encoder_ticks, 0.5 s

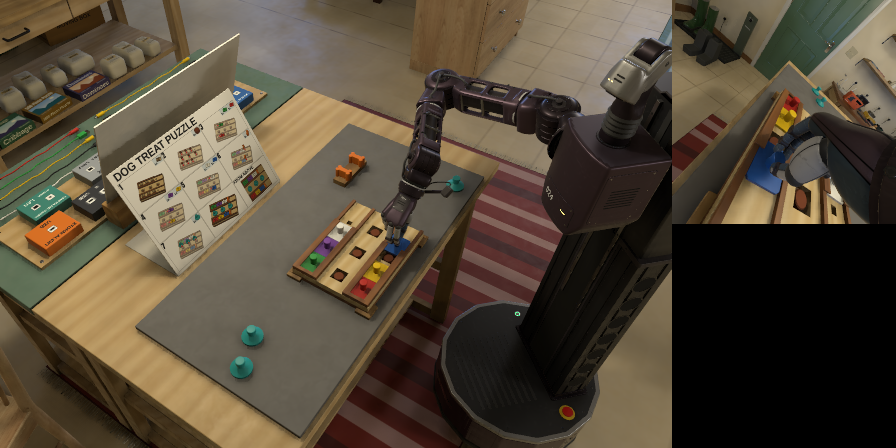R joints 76 56 -91 123 54 -51 38, 444 -83 71, 3 3 -100, 77 64 4, 10, tips 13 28 104, 20 52 105, 5 51 105, -8 35 47, -18 34 43. Torso joints 629. Base. Camera 783 797 1120, -14 -67 -73, -98 20 0
2911,2679,1018,3450,2663,1472,2485,10,13,28,104,20,52,105,5,51,105,-8,35,47,-18,34,43,629,0,0,2048

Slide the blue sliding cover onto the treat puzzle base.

2916,2594,1028,3370,2673,1462,2483,0,15,47,97,18,42,101,5,42,101,-8,35,47,-18,34,42,629,0,0,2048
